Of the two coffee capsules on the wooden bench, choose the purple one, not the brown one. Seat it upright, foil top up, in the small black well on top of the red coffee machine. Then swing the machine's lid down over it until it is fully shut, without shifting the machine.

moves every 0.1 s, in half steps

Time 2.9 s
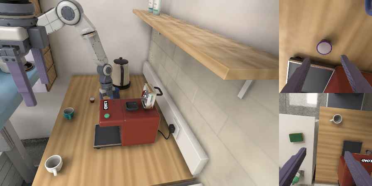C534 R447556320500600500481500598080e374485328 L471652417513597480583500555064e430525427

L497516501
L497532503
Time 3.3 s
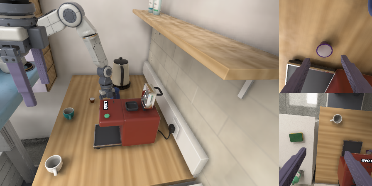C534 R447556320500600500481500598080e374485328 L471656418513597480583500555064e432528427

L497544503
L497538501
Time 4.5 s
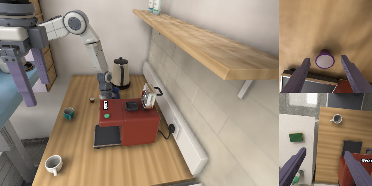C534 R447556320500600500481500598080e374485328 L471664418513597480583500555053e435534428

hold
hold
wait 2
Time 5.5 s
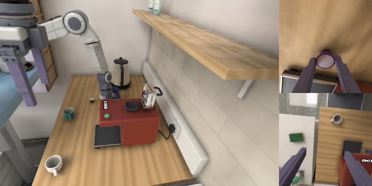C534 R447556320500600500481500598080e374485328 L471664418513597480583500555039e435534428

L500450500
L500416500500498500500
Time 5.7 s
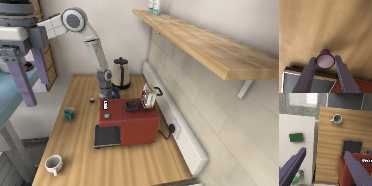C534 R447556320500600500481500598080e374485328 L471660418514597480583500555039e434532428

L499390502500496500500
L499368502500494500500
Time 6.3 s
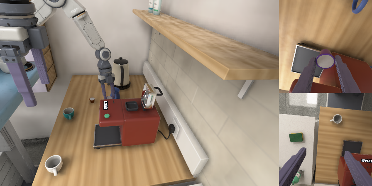C534 R447556320500600500481500598080e375485328 L471631418515597480580500560039e419510426

L516354489500476500500
L528372478500466500500
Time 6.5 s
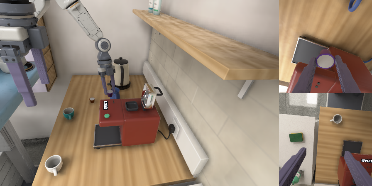C534 R447556320500600500481500598080e375485328 L473616417516597481575500566039e412504424

L539396466500458500500
L547426459499452502500
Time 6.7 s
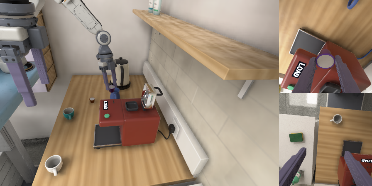C534 R447556320500600500481500598080e375485328 L476608414518597484567500574039e408500422

L551450454499448502500
L556470453500448500500
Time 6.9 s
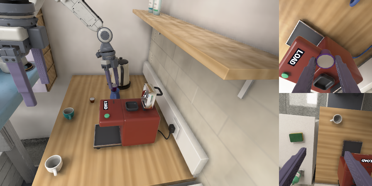C534 R447556320500600500481500598080e374485328 L480605411520597486557500582039e407500420

L557482449500448500500
L559492448500448500500
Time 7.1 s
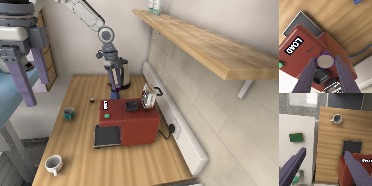C534 R447556320500600500481500598080e374485328 L484603407521597489545500589039e409501417

L560498446498448499500
L558500446499446497500
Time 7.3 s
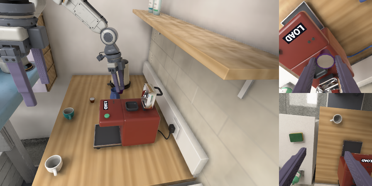C534 R447556320500600500481500598080e374485328 L489603403522597492532500595039e411503414

L558502447501446498500
L556502447500448500500
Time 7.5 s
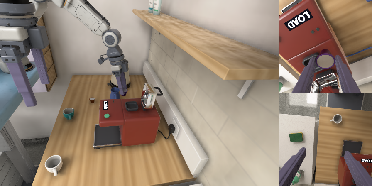C534 R447556320500600500481500598080e374485328 L494603399524597496518500598039e414505412

L558504447500448500500
L554504451498450499500
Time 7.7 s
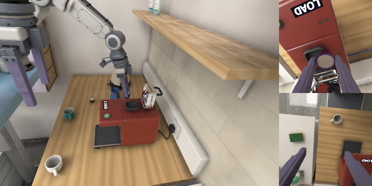C534 R447556320500600500481500598080e374485328 L498604395524597499504500600039e417509408

L549506453499454497500
L538504462501462498500
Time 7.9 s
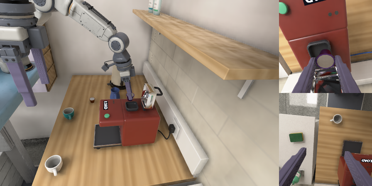C534 R447556320500600500481500598080e374485328 L502604391524597502492500600039e420512406

L528504472501472498500
L516502482500482500500
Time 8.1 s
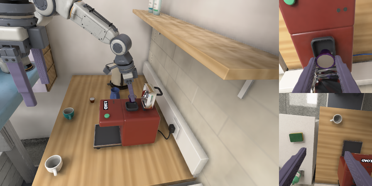C534 R447556320500600500481500598080e374485328 L504604389524597504484500599039e422515403

hold
hold
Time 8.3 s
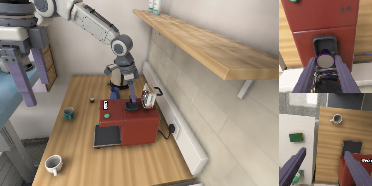C534 R447556320500600500481500598080e374485328 L505604388524597504482500598039e423516403

hold
hold
L499516502
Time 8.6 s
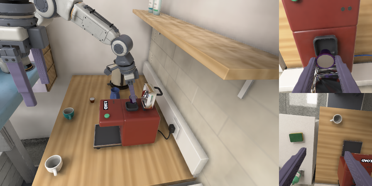C534 R447556320500600500481500598080e374485328 L505604388524597504481500598039e423516403

L499532504
L499544504
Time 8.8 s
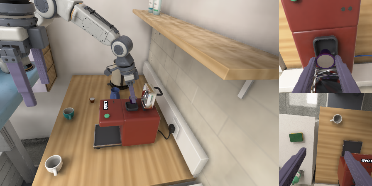C534 R447556320500600500481500598080e374485328 L505606388524597504481500598039e423517403

L499544502
L500534500
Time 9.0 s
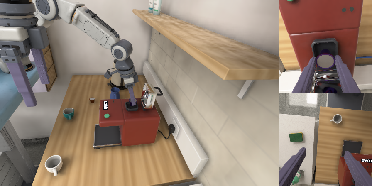C534 R447556320500600500481500598080e374485328 L505610389524597504481500598039e424518402

L500524500
L500514500
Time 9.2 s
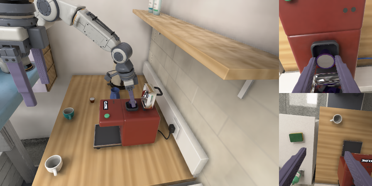C534 R447556320500600500481500598080e374485328 L505612389524597504481500598039e425519402

hold
hold
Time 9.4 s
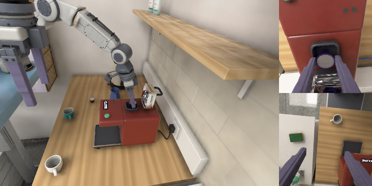C534 R447556320500600500481500598080e374485328 L505613389524597504481500598039e425519402

hold
L500504500500500500515
hold
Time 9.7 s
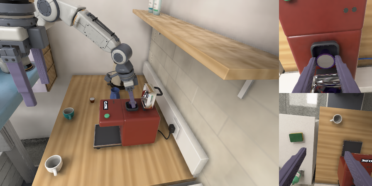C534 R447556320500600500481500598080e374485328 L505613389524597504481500598039e425519402

hold
hold
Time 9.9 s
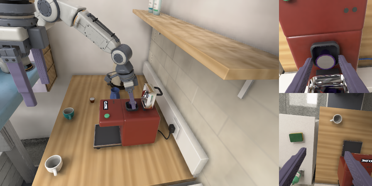C534 R447556320500600500481500598080e374485328 L505613389524597504481500598054e425519402

L499486502
L499466502
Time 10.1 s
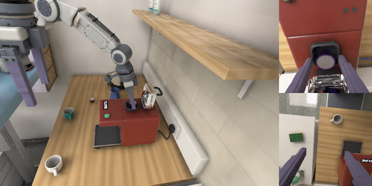C534 R447556320500600500481500598080e374485328 L505613389524597504481500598054e425519402

L503436503501500496500
L509408505504500489500
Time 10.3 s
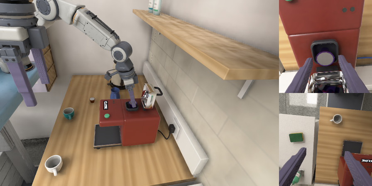C534 R447556320500600500481500598080e374485328 L505609389524597504481500598054e424518403

L523388506505500478500
L535378509506500468500
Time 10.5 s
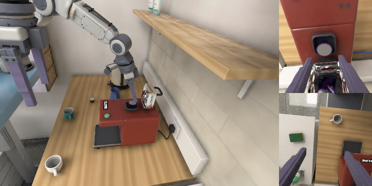C534 R447556320500600500481500598080e374485328 L506601389529596505481500598054e421514403

L559386513508500465500
L585408516507500460500
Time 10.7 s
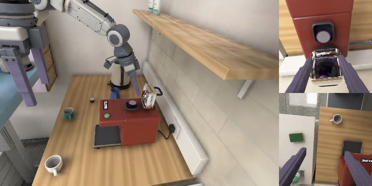C534 R447556320500600500481500598080e374485328 L510592390537592507481500598054e418510403

L609438520506500462500
L623468522508500465500
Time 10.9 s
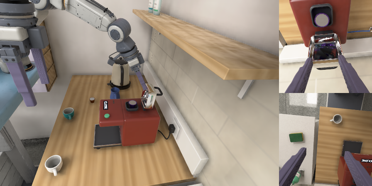C534 R447556320500600500481500598080e374485328 L517586391547588509481500598054e418511404

L621494523506500470500
L605514520506500477500
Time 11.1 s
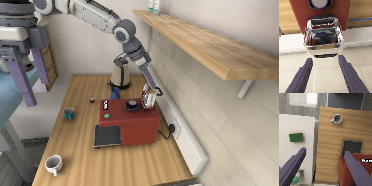C534 R447556320500600500481500598080e374485328 L527584393554584510482500598054e423516404

L583524517503500484500
L561528512501500490500
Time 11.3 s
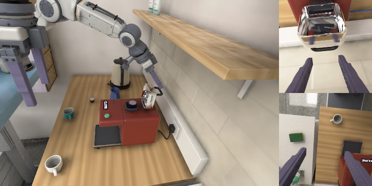C534 R447556320500600500481500598080e374485328 L534586395558581511481500598054e427521404

L542524508500500494500
hold
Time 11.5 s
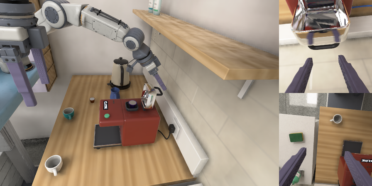C534 R447556320500600500481500598080e374485328 L538588396559580511481500598054e429525404

hold
hold
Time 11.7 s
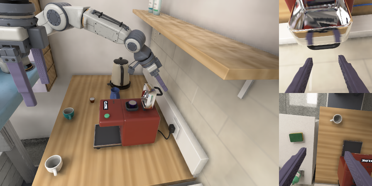C534 R447556320500600500481500598080e374485328 L540589396560579511481500598054e430527404

hold
hold
L512516502499500502460
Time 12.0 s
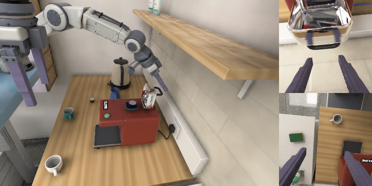C534 R447556320500600500481500598080e374485328 L540589396560579511481500598054e430527404

L524530504499500502460
L534546505501500504460
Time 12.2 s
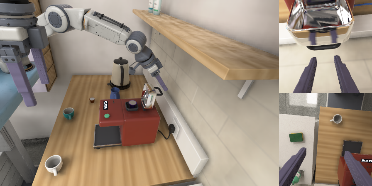C534 R447556320500600500481500598080e374485328 L541591396560579511481500598021e432529404

L534550505500500506485
L524546504
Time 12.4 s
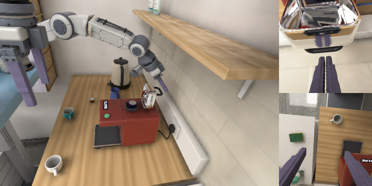C534 R447556320500600500481500598080e374485328 L544595396558580511481500598002e435536404

L511540504499500504500
L496524501
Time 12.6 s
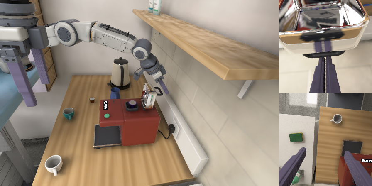C534 R447556320500600500481500598080e374485328 L545598397557581511481499598002e437540404

L484510499499500504500
L470490496498500506500
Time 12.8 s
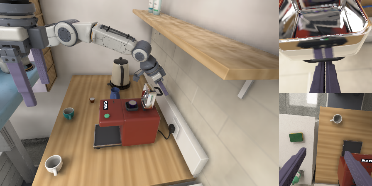C534 R447556320500600500481500598080e374485328 L545599397557581511481500598002e436539404

L454478491499500510500
L432464488498500512500
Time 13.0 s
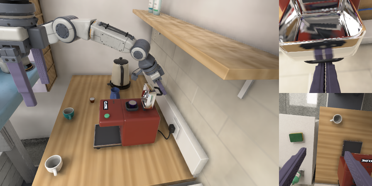C534 R447556320500600500481500598080e374485328 L542598396555583511481500598002e435536404

L409460482496500518500
L389464478496500520500
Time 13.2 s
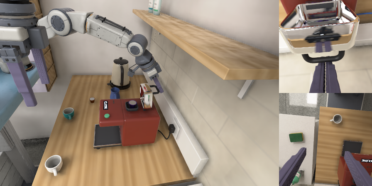C534 R447556320500600500481500598080e375485328 L536595395552585510481500598002e431529404

L381476477497500520500
L381494477498500518500
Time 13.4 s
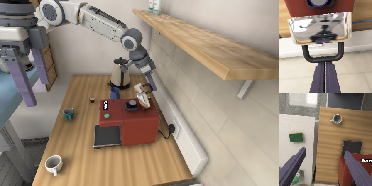C534 R447556320500600500481500598080e375485328 L527592393548587509482500598002e426521403

L387510477497500516500
L399524479497500514500
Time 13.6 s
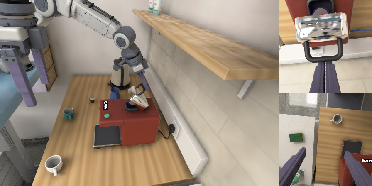C534 R447556320500600500481500598080e375485328 L518592391544589509482500598002e421514403

L413534482
L430536487499500508500
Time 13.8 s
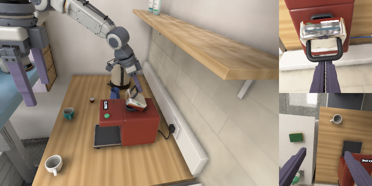C534 R447556320500600500481500598080e375485328 L512594390542591508482500598002e418511403

L444534490497498508500
L458528492
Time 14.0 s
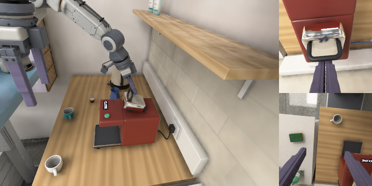C534 R447556320500600500481500598080e375485328 L506598389540591508481500598002e416509403

L470524494498500506500
L480518496
